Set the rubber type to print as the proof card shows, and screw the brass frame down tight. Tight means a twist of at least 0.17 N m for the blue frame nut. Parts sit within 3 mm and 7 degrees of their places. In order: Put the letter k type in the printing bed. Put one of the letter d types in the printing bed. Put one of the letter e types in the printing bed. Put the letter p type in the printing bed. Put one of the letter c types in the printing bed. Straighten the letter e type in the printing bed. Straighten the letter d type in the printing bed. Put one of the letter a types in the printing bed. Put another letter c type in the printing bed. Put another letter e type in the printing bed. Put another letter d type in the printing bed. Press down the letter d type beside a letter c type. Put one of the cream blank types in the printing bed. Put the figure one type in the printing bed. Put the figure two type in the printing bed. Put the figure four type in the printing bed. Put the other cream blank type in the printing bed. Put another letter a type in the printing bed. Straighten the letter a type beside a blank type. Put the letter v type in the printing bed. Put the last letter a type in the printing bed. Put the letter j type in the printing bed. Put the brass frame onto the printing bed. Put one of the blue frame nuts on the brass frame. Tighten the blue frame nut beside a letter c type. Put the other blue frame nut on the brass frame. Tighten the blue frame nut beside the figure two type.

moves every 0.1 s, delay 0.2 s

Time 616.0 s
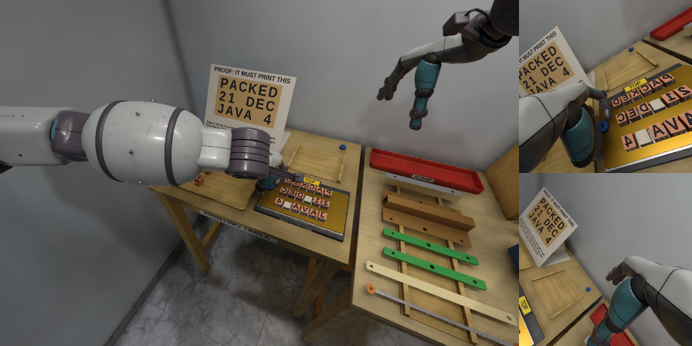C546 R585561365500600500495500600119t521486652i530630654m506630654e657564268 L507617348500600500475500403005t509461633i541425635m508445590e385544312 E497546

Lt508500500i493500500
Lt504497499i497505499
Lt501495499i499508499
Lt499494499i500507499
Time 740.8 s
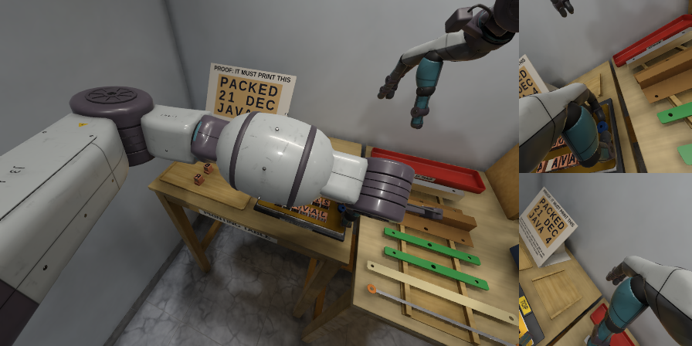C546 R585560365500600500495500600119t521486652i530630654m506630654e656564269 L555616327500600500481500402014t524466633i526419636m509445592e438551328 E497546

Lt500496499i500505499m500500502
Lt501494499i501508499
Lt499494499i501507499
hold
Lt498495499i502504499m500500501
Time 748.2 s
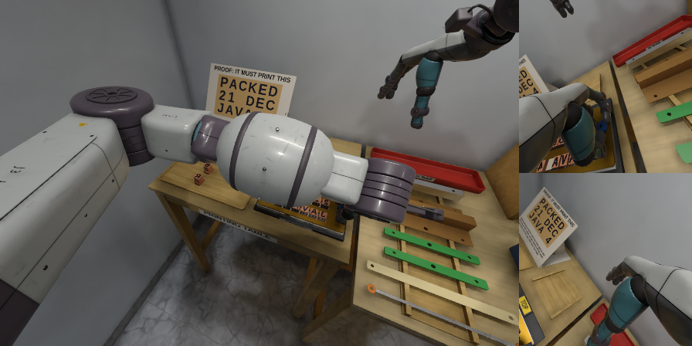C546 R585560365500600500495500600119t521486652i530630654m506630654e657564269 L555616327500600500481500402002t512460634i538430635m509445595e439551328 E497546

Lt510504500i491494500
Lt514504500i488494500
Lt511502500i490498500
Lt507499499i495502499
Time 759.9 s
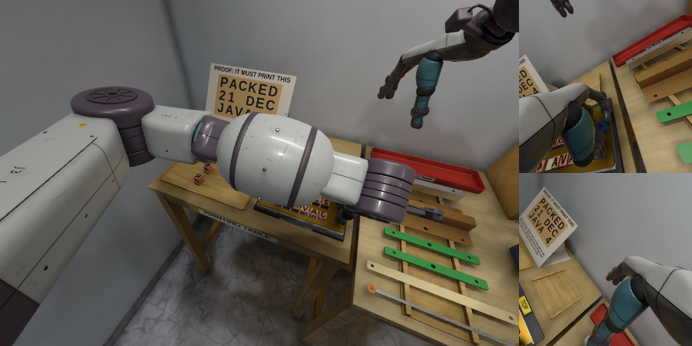C546 R585560365500600500495500600119t521486652i530630654m506630654e656564269 L555616327500600500481500402003t510461633i539429635m509445595e439551328 E497546

Lt513504500i489494500
Lt513503500i489496500
Lt508500500i493500500
Lt504497499i497505499
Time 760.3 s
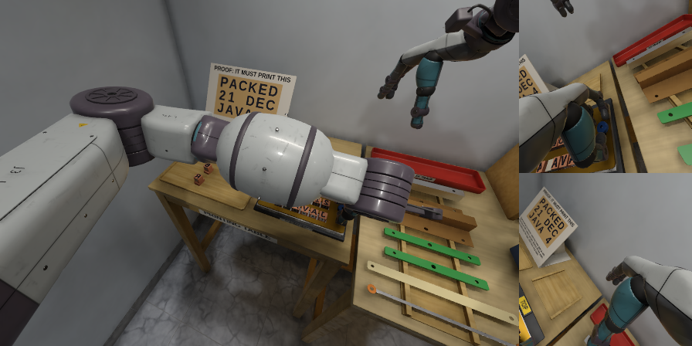C546 R585560365500600500495500600119t521486652i530630654m506630654e657564269 L555616327500600500481500402011t516465634i534421636m509445595e438551328 E497546

Lt501494499i499508499
Lt499494499i500507499
Li501505499
Lt498495498i503504498
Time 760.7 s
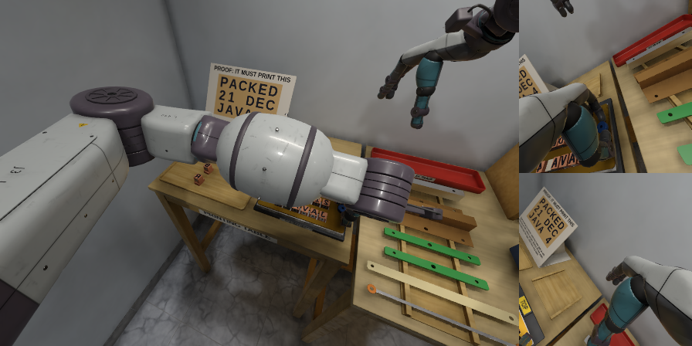C546 R585560365500600500495500600119t521486652i530630654m506630654e656564269 L555616327500600500481500402009t524464633i527424635m509445595e438551328 E497546

Lt497495498i504505498
Lt495494498i504505498
Lt494494499i504506499
Lt494493499i504506499
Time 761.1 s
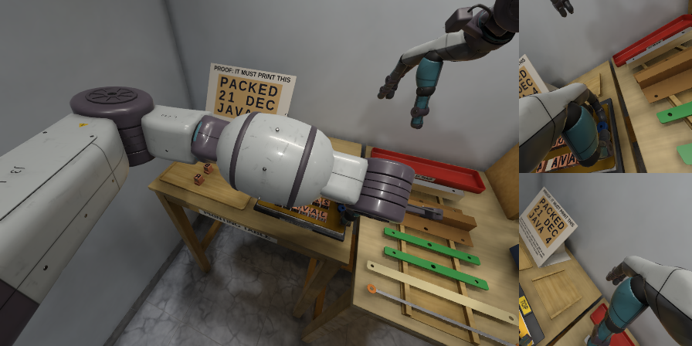C546 R585560365500600500495500600119t521486652i530630654m506630654e656564269 L555616327500600500481500402007t522463633i529425635m509445595e438551328 E497546

Lt495492499i504506499
Lt496492498
Lt495497499i503500500
Lt494500499i504496500
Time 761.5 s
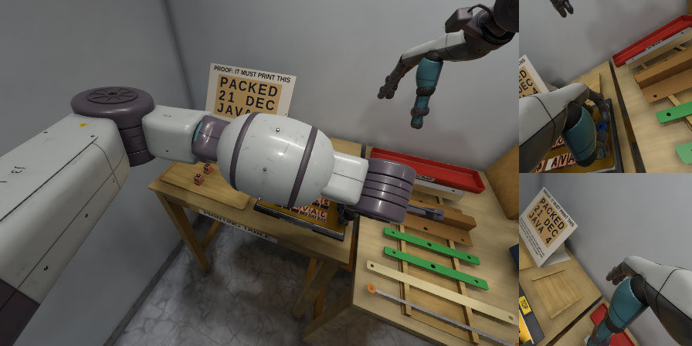C546 R585560365500600500495500600119t521486652i530630654m506630654e656564269 L556616327500600500481500402003t516461634i536430635m509445595e439551328 E497546

Lt493501499i504494501
Lt497502499i502495500
Lt504503499i496494500
L500499500t511504500i490494500
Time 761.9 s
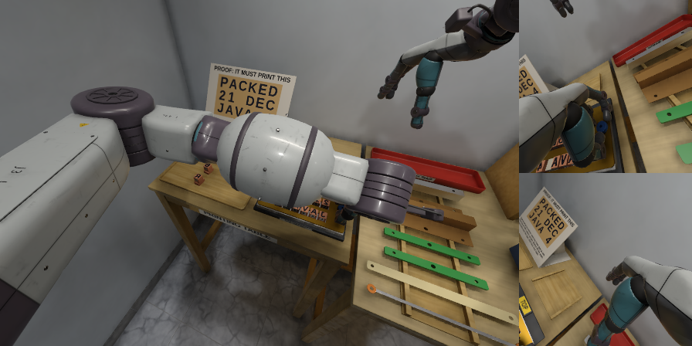C546 R585560365500600500495500600119t521486652i530630654m506630654e656564269 L555616327499600500481500402005t510461634i540427635m509445595e439551328 E497546

Lt514504500i488495500
Lt510501500i491499500
Lt506498500i496503500
Lt502495499i499507499
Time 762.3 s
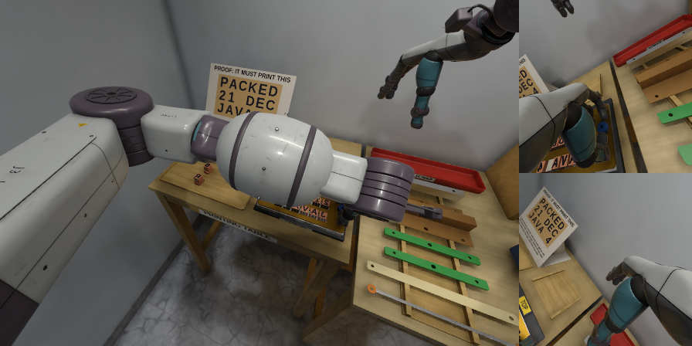C546 R585560365500600500495500600119t521486652i530630654m506630654e656564269 L555616327500600500481500402013t519466633i531420635m509445595e438551328 E497546

Lt501493499i500508499
Lt499494499
Lt498495499i502505499
Lt497495498i503505498
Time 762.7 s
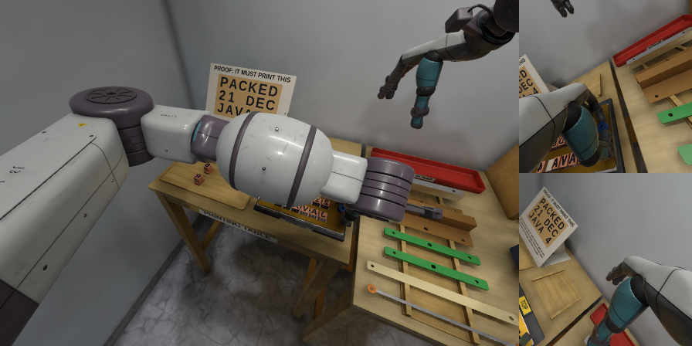C546 R585560365500600500495500600119t521486652i530630654m506630654e656564269 L555616327500600500481500402009t524464633i527424635m509445595e438551328 E497546

Lt496494498i504505498
Lt495494499i505506498
Lt494493499i505506498
Lt494492499i504506498
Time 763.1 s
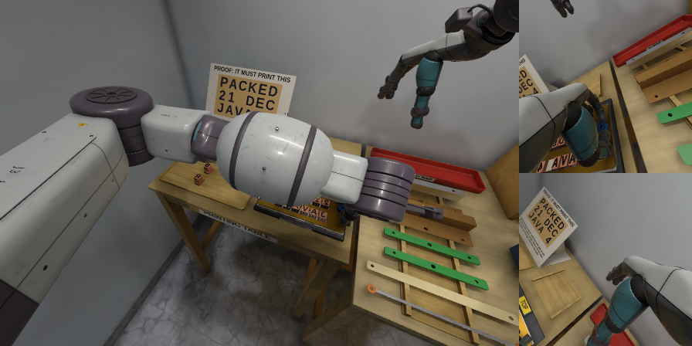C546 R585560365500600500495500600119t521486652i530630654m506630654e656564269 L555616327500600500481500402007t521462633i530425636m509445595e438551328 E497546

Lt495492498i503505498
Lt495492498i501505499
Lt493499499i503498501
Lt492501499i504494501
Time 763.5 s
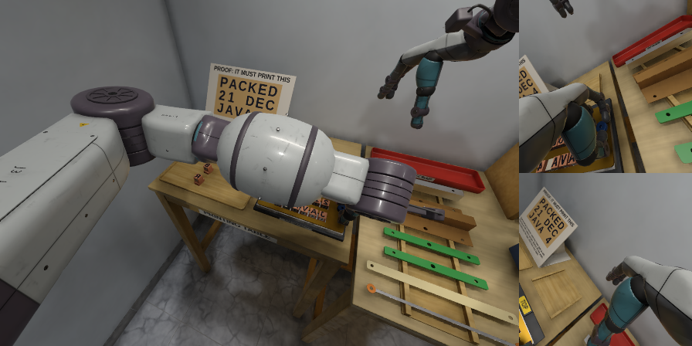C546 R585560365500600500495500600119t521486652i530630654m506630654e656564269 L556616327500600500481500402002t517460634i536430635m509445595e439551328 E497546

Lt494502499i504494501
Lt502503499i499494500
Lt510504500i493494500
Lt513504500i488494500
